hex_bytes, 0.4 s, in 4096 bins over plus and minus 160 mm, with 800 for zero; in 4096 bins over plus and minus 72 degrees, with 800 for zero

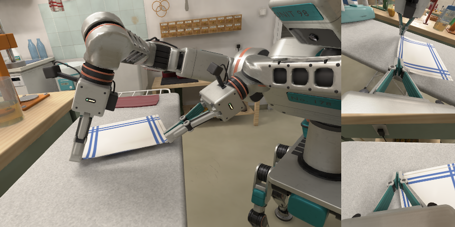R -240 259 409, -43 89 -12, -25 0 97, 2. L -23 261 464, -86 45 -22, -25 0 97, 2. Camera 1176, -4 40 91, 100 10 0

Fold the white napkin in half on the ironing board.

7F2801819800800800FB07EF800809800800800F6A
